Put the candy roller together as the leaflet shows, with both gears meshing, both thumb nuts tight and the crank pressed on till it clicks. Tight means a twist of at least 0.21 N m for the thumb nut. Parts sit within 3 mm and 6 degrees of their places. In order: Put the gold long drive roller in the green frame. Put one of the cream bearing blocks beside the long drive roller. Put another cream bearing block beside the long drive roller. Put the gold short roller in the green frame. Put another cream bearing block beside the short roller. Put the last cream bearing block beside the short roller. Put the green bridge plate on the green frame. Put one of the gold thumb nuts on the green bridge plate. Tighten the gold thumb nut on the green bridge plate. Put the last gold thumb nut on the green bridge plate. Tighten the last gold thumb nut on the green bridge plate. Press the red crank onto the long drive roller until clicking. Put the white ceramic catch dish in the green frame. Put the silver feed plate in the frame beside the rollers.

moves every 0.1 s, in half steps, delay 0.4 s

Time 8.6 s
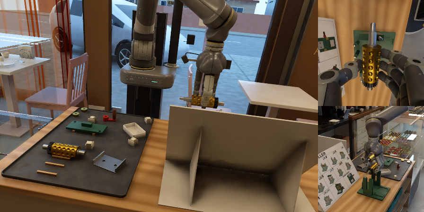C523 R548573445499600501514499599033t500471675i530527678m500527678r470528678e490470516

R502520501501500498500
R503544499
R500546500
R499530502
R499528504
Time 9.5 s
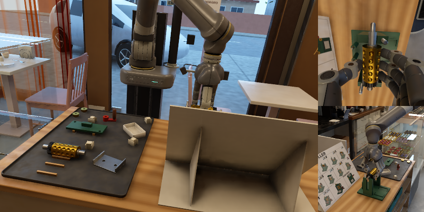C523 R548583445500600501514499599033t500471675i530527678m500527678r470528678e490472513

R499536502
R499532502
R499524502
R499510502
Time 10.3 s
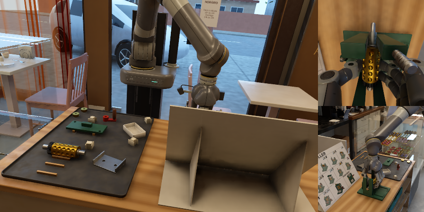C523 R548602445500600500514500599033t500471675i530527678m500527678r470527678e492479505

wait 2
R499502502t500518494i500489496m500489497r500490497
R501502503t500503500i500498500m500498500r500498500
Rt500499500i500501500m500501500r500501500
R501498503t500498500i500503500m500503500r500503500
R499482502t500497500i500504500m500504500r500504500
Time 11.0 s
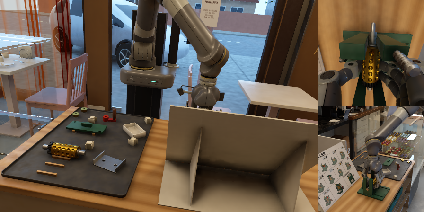C523 R548602445500600500514500599033t500471675i530527678m500527678r470528678e492479505

R500460500t500496500i500506500m500505500r500505500
R500424500
R500400500i500503500
R497414501
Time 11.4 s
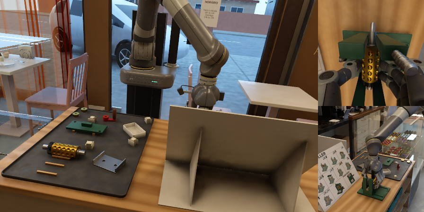C523 R548602445500600500514500599039t500467676i530529678m500529678r470529678e492478505

R498444499
R500474500
hold
R500500500
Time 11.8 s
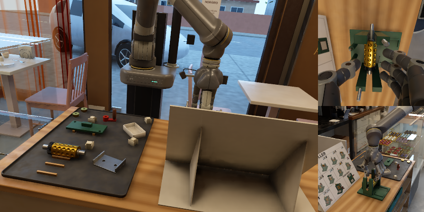C523 R548584445500600500514500599046t500464676i530534678m500534678r470534678e490473512

hold
hold
hold
Rt500497501i500504501m500503501r500505501
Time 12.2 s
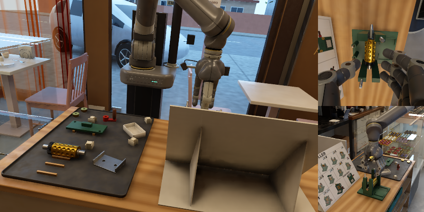C523 R548579445500600500514500599047t500464676i530534678m500534678r470534678e490471515

Rt500483505i500520503m500517504r500521503
Rt500463505i500551500m500537504r500552501
Rt500450499i500579482m500548499r500578482
Rt500462497i500566477m500540496r500565477
Rm500523495
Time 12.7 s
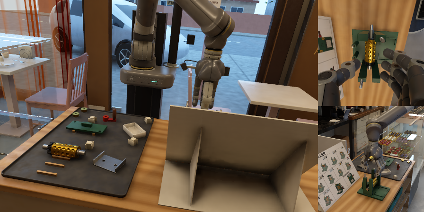C523 R548579445500600500514500599047t500464676i530535679m500534678r470535678e490471514

Rt500487496i500514489r500516488
Rt500492497i500505496
Rt500495498i500505496r500504497
R498490499500502500500t500506499m500492500
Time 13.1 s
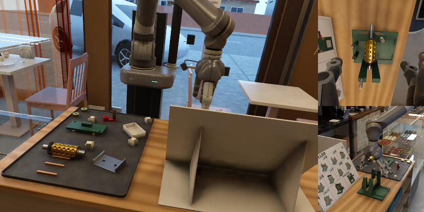C523 R548579445500600500514500599147t500416679i530616664m500586680r470614665e490471514

R496472500500504500500t500511500m500488500
R478454496500510500500t500511500m500489500
R449440487500520500500t500509499i500502498m500490499
R418454478500530500500t500507499m500489499
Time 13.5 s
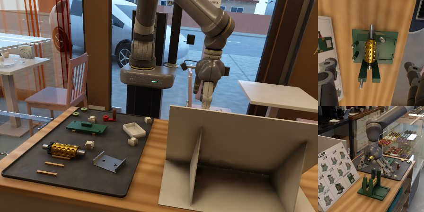C523 R548579445500600500514500599152t500408676i530623658m500590678r470625657e490471514

R395490472500538500500t500507499m500489499
R381520469502544501500t500506500m500488500
R378528467502548501500t500507500m500487501
R378530467500550500500t500508500m500487501
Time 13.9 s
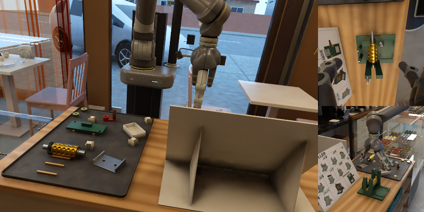C523 R541568443500600500526500597130t500422676i530623659m500575678r470625657e488468519

R379530470500552500500t500508500m500488500
R381530469500552500500t500509500m500489500
R382530467499552502500t500509500m500488500
R382530467499552502500t500510500m500488500
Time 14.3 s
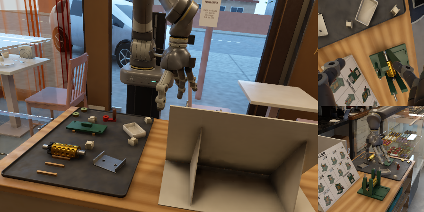C523 R515572436500600500558499582107t500429676i530622659m500560678r470625657e481467521

R382528467499550502500t500510500m500488500
R380530468500548500500t500510500m500488500
R377532469500544500500t500509500m500488500
R393544473499536502500t500511500m500494500
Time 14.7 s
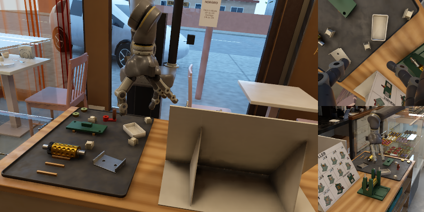C523 R488579429500600501585499552084t500438676i530622659m500545678r470625657e474469518

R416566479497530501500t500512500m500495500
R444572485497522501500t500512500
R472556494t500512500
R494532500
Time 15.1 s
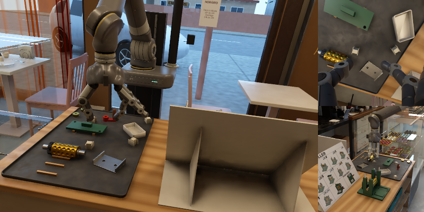C523 R461586421501600501598499519059t500449676i530622659m500531678r470625657e466475511

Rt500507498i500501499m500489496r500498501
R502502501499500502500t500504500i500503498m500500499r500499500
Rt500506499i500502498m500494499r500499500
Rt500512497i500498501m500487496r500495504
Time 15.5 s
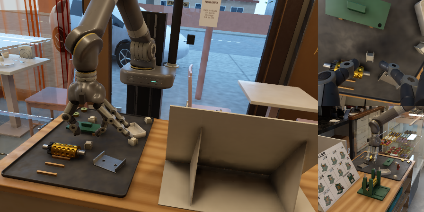C523 R451600419501600501600499506043t500462676i530622659m500528678r470625657e461482504

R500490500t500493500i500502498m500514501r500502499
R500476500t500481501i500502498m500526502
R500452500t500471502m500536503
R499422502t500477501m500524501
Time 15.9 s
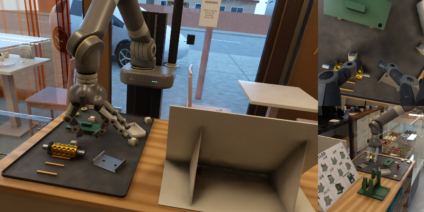C523 R451601419500600500600500506031t500469676i530623658m500523677r470623658e461482504

R499404502t500486500
R499400502
R502416501
R500442500
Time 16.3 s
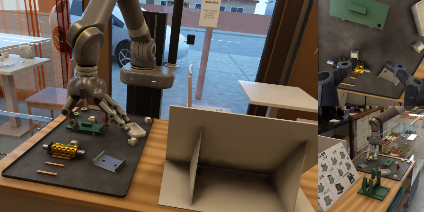C523 R451593419500600500600500506072t500452676i530624657m500547678r470625657e461480506

R500470500
R498490499
hold
hold
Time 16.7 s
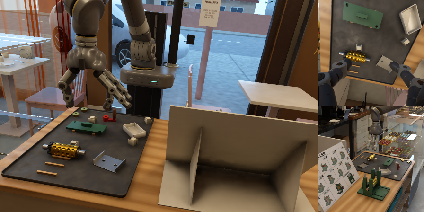C523 R451573419500600500600500506089t500443676i530625657m500555678r470625657e464474513

hold
R492512499t500508500m500492500
R478530496500502500500t500511500m500488500
R458558493500504500500t500511500m500488500
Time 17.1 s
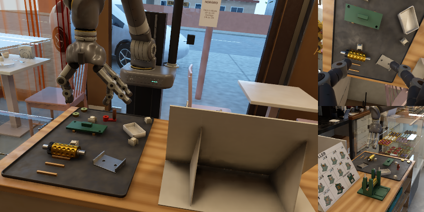C523 R451570419500600500600500506089t500443676i530625657m500555678r470625657e464474513

R445582492498506499500t500511500m500488500
R452598493498506499500t500512500m500488500
R465598496500506500500t500512500m500488500
R482576497t500513500m500494500
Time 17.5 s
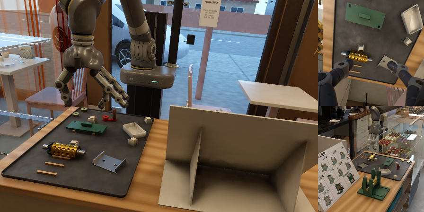C523 R447575419500600500600500505074t500450676i530625657m500547678r470625657e463475512

R494548500t500506500m500494500
R499520502t500506500m500496500
Rt500506498i500498502m500489497r500498501
Rt500502499i500500501m500498499r500499500
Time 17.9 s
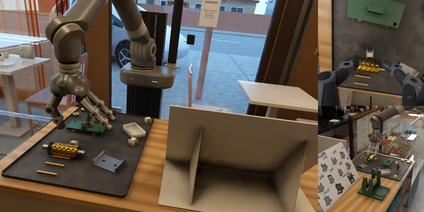C523 R438596417500600501600500500048t500462676i530625657m500533678r470625657e457483505

R500500500t500501500m500501500r500501499
R500502500
R500510500
R502520501498502499500i500501498
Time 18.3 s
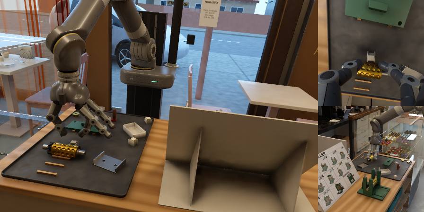C523 R438600417500600500600500500032t500470676i530624657m500525677r470623658e456485503

R502530501
R500536500i500503497
R499534502
R499526502
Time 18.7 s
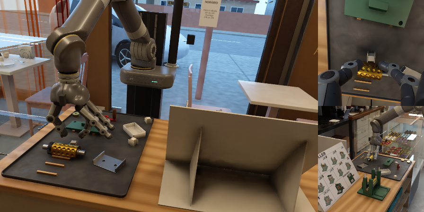C523 R438602417500600500600500500035t500470676i530623659m500528678r470625656e455485503

hold
R500502500i500504496
Ri500504496
Ri500503497
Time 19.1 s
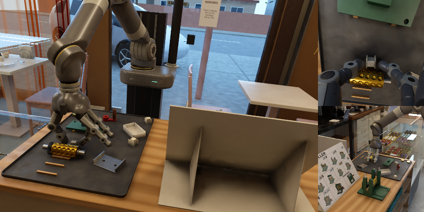C523 R438608417500600500600500499035t500470676i530621660m500528678r470625656e454488501

Rt500505500m500496500
R500500500m500490500
Rt500505500i500503497m500496500
Rt500505500m500495500
Rt500505500m500497500
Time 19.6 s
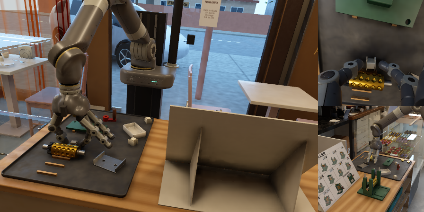C523 R438610418500600500600500499035t500470676i530622660m500528678r470625656e454488500

Rt500507498i500503498m500489497r500497503
Rt500516493i500499500m500474489r500494506
Rt500523490i500495504m500465482r500493506
Rt500519491i500492506m500470485r500492506
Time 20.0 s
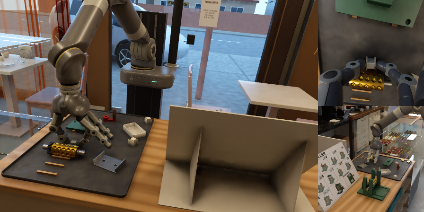C523 R438610418500600499600500499022t500476676i530621661m500521678r470625656e454488500

R500498500t500518493i500492506m500471487r500492506
R500496500t500517493i500492506m500473488r500492506
R500484500t500516494i500492505r500492505
R504466501i500492505m500474488r500492505
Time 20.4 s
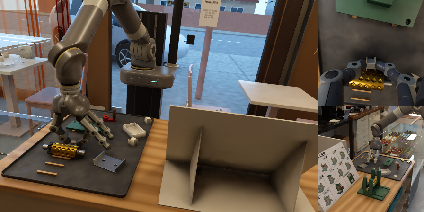C523 R438610418500600499600500499017t500479675i530618662m500519677r470619662e454488500

R516438502i500492505m500474489r500492505
R534418506i500492505r500492505
R568428512500502500500t500515494r500492504
R599452520500504500500m500475489r500495502
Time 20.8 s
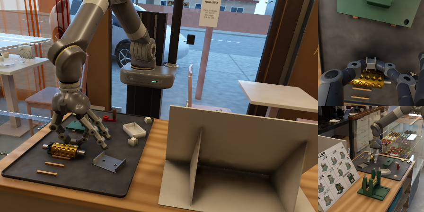C523 R438607418500600499600500499017t500479675i530608669m500519677r470609669e454488501

R614466521502504501500i500499500r500497501
R616468522503504499500r500496502
R615468524
R615468524500504500500i500498501r500497501
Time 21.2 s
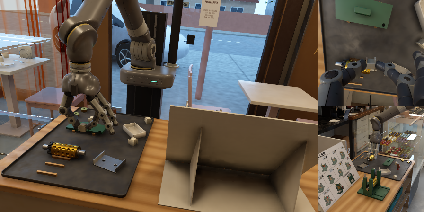C523 R449592420500600499600500498017t500479675i530600675m500519677r470599675e460480507

R616468522500504500500
R616468522503504499500
R614470521503504499500
R614472521500504500500
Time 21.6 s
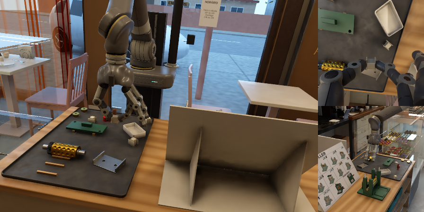C523 R475585425500600499600500496017t500479675i530599675m500519677r470595676e471473513

R615472524500504500500
R615472524501504498500
R613472523501504498500
R612472525501504498500
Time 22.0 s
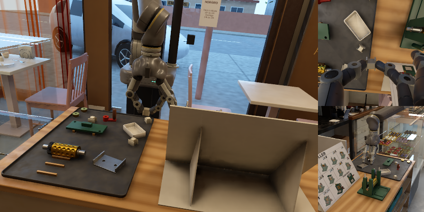C523 R500578430500600499600500492017t500479675i530597676m500519677r470594676e480469518

R614470526501504498500
R615468524
R616468522500502500500
R614478521
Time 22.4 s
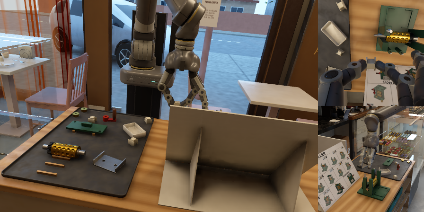C523 R526572435500600499599500489017t500479675i530597676m500519677r470594676e488468520

R590514516500502500500
R562548512
R530554505
R508542501
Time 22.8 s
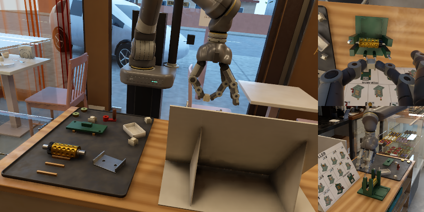C523 R552565440500600499599500486017t500479675i530597676m500519677r470594676e497469520

R498522499
hold
R497500501
hold
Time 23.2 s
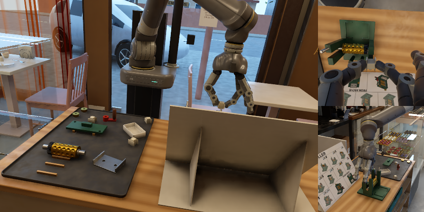C523 R564573443499600500599500485017t500479675i530597676m500519677r470594676e504473515

R498500499
R499504497500502500500
R500508500500504500500
R500510500500504500500
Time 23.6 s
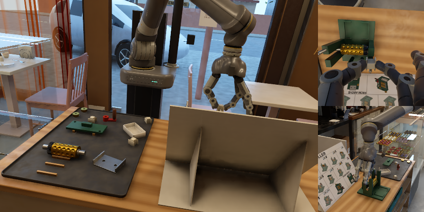C523 R564576443500600499599500486017t500479675i530597676m500519677r470594676e504474514

R500510500
R500512500
R500512500
R500510500
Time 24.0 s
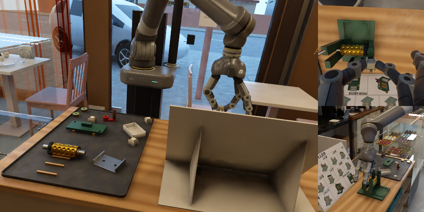C523 R563577442500600499599500484017t500479675i530597676m500519677r470594676e504474514

R500510500
hold
hold
hold
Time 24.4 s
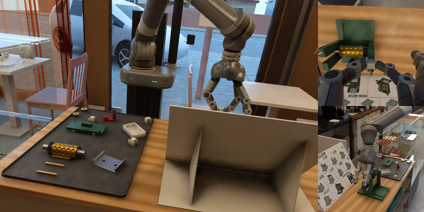C523 R564579442500600500599500483017t500479675i530597676m500519677r470594676e504474513

R500512500
R500528500
R500540500
R500544500t500514495i500499500
